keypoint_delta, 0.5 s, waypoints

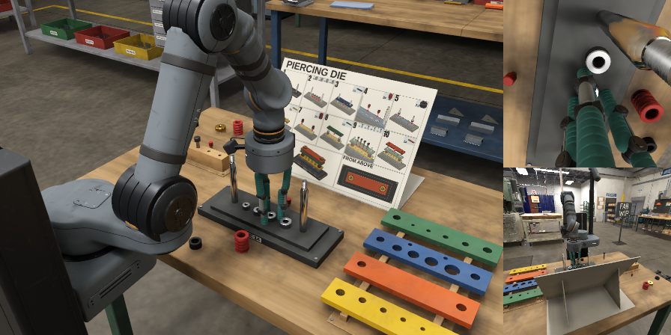R 22 641 829, 1 100 1, 35 1 -94, 30. Base. Camera 686, -2 53 85, 100 3 0

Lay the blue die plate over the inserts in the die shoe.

R524472514486501537513501462 B500500500
